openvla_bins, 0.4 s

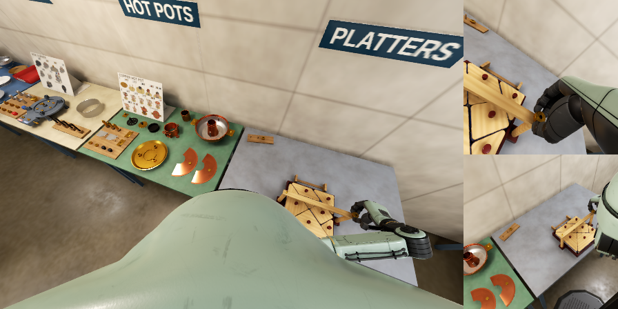R 589 289 732, 0 53 85, 43 -76 48, 18, tips 19 40 148, 31 76 150, 8 77 149, -13 51 68. Base. Camera 1775, 0 -54 -84

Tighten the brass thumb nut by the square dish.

127 127 128 128 167 191 7 128 128 128 128 128 128 128 128 128 128 128 128 128 128 128
